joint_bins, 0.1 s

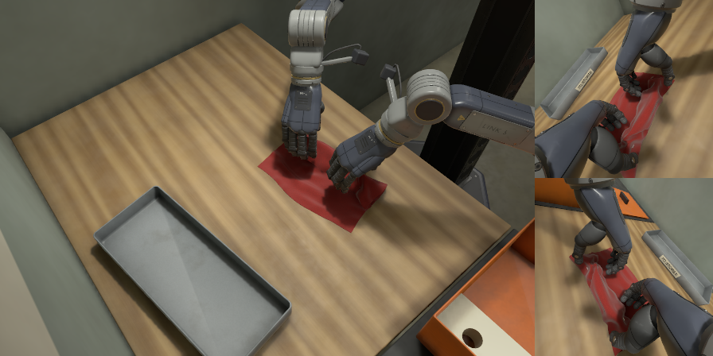R joints 22 47 -56 87 44 -84 5, 509 -39 867, -19 -2 -98, 77 62 -16, 54, tips 15 12 124, 21 81 126, 4 81 126, -13 82 121, -28 83 109. L joints 38 56 -77 96 50 -77 26, 495 78 867, -19 -2 -98, -89 44 16, 54, tips 15 -13 125, 21 -81 125, 4 -81 126, -12 -82 121, -27 -84 109. Torso joints 554. Base. Camera 927 405 1574, -32 -49 -81, -80 60 -5

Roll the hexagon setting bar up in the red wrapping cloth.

131 125 126 132 125 131 126 143 128 128 128 128 128 128 128 128 128 128 128 128 128 128 128 130 126 126 132 121 130 132 141 128 128 128 128 128 128 128 128 128 128 128 128 128 128 128 128 128 128 128
